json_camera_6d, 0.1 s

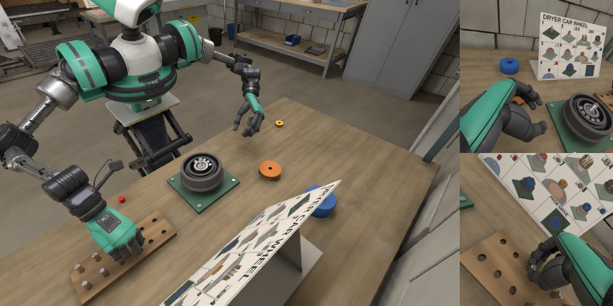R -243 234 576, 0 74 68, 86 34 -38, 6, tips 15 34 124, 24 55 126, 6 55 126, -10 41 66, -21 39 60. L 38 -80 793, -54 84 7, -69 -49 53, 28, tips 15 -25 124, 24 -68 125, 6 -68 125, -10 -41 66, -22 -40 60. Base. Camera 1471, 0 -74 -68
{"right": {"position": [-0.243, 0.234, 0.576], "rotation": [0.513, -0.581, 0.633, 0.859, 0.345, -0.379], "gripper": 0.006, "thumb": [0.015, 0.034, 0.124], "index": [0.024, 0.055, 0.126], "middle": [0.006, 0.055, 0.126], "ring": [-0.010, 0.041, 0.066], "little": [-0.021, 0.039, 0.060]}, "left": {"position": [0.038, -0.080, 0.793], "rotation": [-0.481, -0.233, -0.845, -0.694, -0.488, 0.529], "gripper": 0.028, "thumb": [0.015, -0.025, 0.124], "index": [0.024, -0.068, 0.125], "middle": [0.006, -0.068, 0.125], "ring": [-0.010, -0.041, 0.066], "little": [-0.022, -0.040, 0.060]}, "base": [0.000, 0.000, 0.000]}

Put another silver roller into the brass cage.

{"right": {"position": [-0.243, 0.234, 0.576], "rotation": [0.513, -0.581, 0.632, 0.859, 0.345, -0.379], "gripper": 0.000, "thumb": [0.015, 0.036, 0.124], "index": [0.024, 0.053, 0.125], "middle": [0.006, 0.054, 0.124], "ring": [-0.010, 0.040, 0.065], "little": [-0.021, 0.039, 0.059]}, "left": {"position": [0.038, -0.080, 0.793], "rotation": [-0.481, -0.233, -0.845, -0.694, -0.488, 0.529], "gripper": 0.028, "thumb": [0.015, -0.025, 0.124], "index": [0.024, -0.068, 0.125], "middle": [0.006, -0.067, 0.125], "ring": [-0.010, -0.040, 0.065], "little": [-0.022, -0.040, 0.060]}, "base": [0.000, 0.000, 0.000]}
